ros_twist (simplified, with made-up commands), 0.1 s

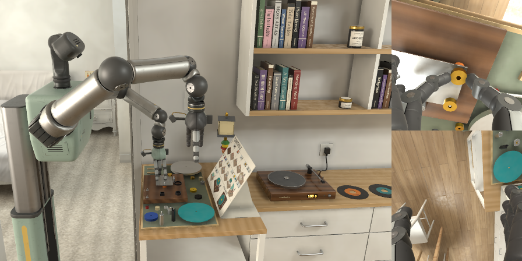R 571 -198 453, 0 0 -100, 0 100 0, 126, tips 0 -75 145, 23 74 147, 0 74 147, -23 74 147. L 398 411 82, -2 -3 -100, -23 97 -2, 19, tips 0 21 145, 23 -84 143, 0 -15 147, -23 -84 143. Base. Camera 519 -1475 954, 4 95 -32, 100 -3 2

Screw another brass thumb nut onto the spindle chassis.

right_twist: {linear: {x: 0.000, y: 0.000, z: 0.000}, angular: {x: 0.00, y: 0.00, z: 0.00}}
right_gripper: {position: 0.126}
right_thumb: {thumb_x: 0.000, thumb_y: 0.000, thumb_z: 0.000}
right_index: {index_x: 0.000, index_y: 0.000, index_z: 0.000}
right_middle: {middle_x: 0.000, middle_y: 0.000, middle_z: 0.000}
right_ring: {ring_x: 0.000, ring_y: 0.000, ring_z: 0.000}
left_twist: {linear: {x: -0.001, y: -0.006, z: -0.013}, angular: {x: 0.00, y: 0.00, z: 0.00}}
left_gripper: {position: 0.004}
left_thumb: {thumb_x: 0.000, thumb_y: -0.016, thumb_z: -0.012}
left_index: {index_x: 0.000, index_y: 0.014, index_z: 0.007}
left_middle: {middle_x: 0.000, middle_y: 0.037, middle_z: -0.015}
left_ring: {ring_x: 0.000, ring_y: 0.014, ring_z: 0.007}
cmd_vel: {linear: {x: 0.000, y: 0.000}, angular: {z: 0.00}}
